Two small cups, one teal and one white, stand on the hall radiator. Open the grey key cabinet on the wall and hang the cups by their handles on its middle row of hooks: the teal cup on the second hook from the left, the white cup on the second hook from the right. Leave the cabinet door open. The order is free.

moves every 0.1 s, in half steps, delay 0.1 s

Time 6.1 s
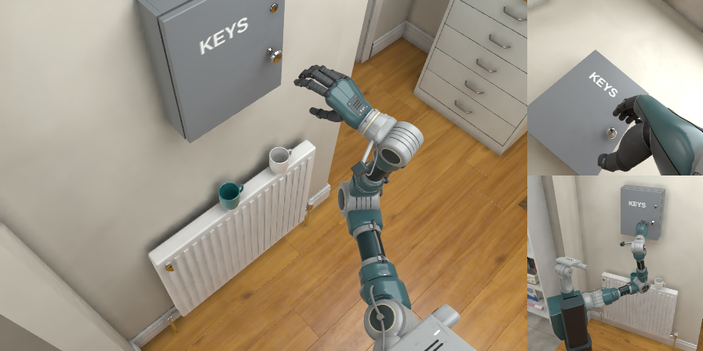C557 R528684420434543561462410522070t515505625i521589626m504589625r488590622l472592608e564764397

R464494567517518532500
R453500560515516530500
R465502536511510518500
hold
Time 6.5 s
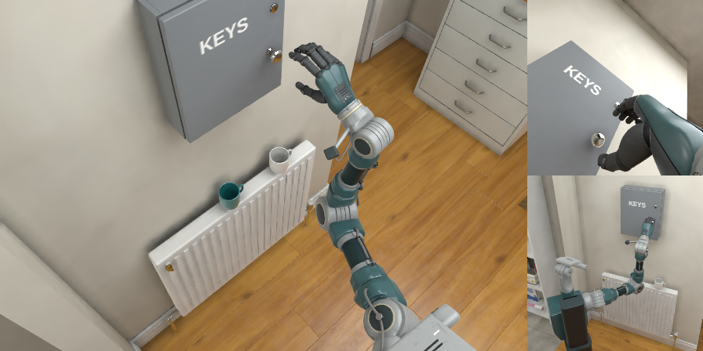C557 R522681434434523572483403516070t515505625i521589626m504589625r488590622l472592608e551776393

hold
hold
R500498498
hold
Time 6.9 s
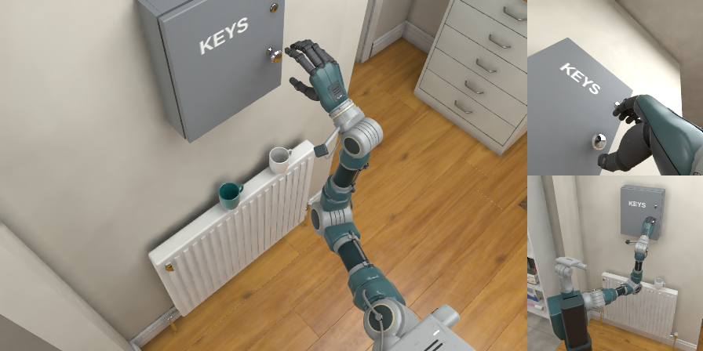C557 R520681438435517574488401513070t515505625i521589626m504589625r488590622l472592608e549778392

R493502509t500503500i500495500m500495500r500495500l500495501
R482510529
R473516543t500503500m500495500r500495500l500495500
R471514543t500503500i500495500m500495500r500495500l500496500
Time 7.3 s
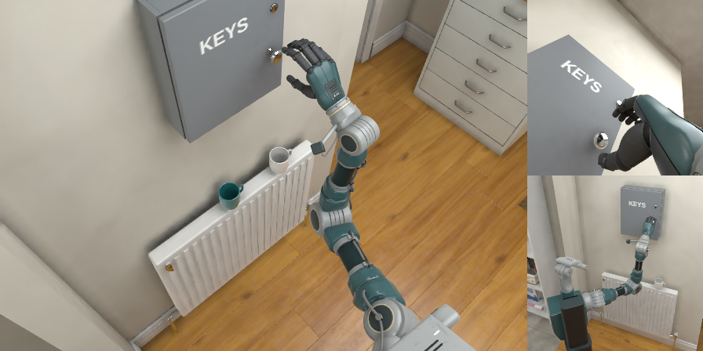C557 R517682441435517574488402513064t515507625i521586625m504586625r488586622l472587609e548778391

R475506534t500503500i500495500m500495500r500495500l500496500
R480502526t500503500i500495500m500495500r500495500l500495500
R488498514t500504500i500495500m500495500r500495500l500496500
Rt500504500i500495500m500495500r500495500l500496500
